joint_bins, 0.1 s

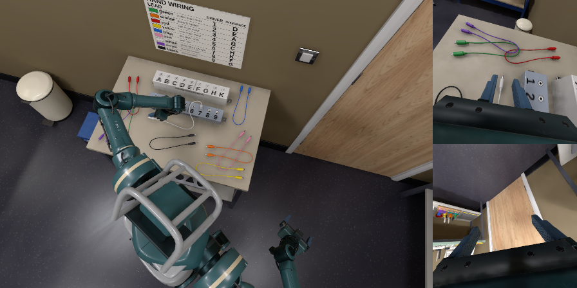R joints 80 89 -109 136 -159 49 -104, 410 -329 99, 71 0 -71, 0 100 0, 110. L joints 99 78 -124 108 -115 106 156, 296 526 89, -38 59 -71, 84 54 0, 32. Torso joints 389. Base. Camera 63 -134 1344, 26 24 -93, 74 -68 3

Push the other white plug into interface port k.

128 128 128 128 128 128 128 255 127 128 127 128 127 127 131 74 128 128 128 128
